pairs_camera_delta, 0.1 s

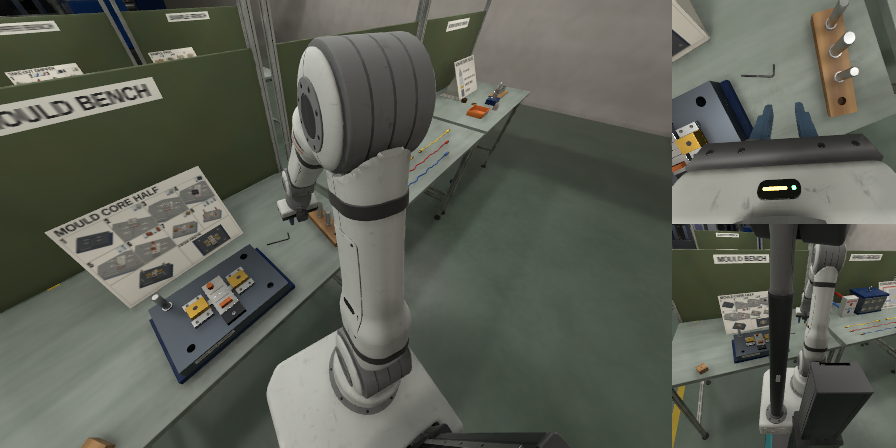R -129 -16 751, -17 40 90, 89 -33 31, 31. Base. Head -29 47. Camera 714, 0 -68 -73

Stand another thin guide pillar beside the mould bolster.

position x=+42 y=-21 z=+32 rotation rx=+0.5 ry=+4.4 rz=+4.7 | base forward=+0 left=+0 turn_left=+0.0 | head pan=+0.1 tilt=+0.1
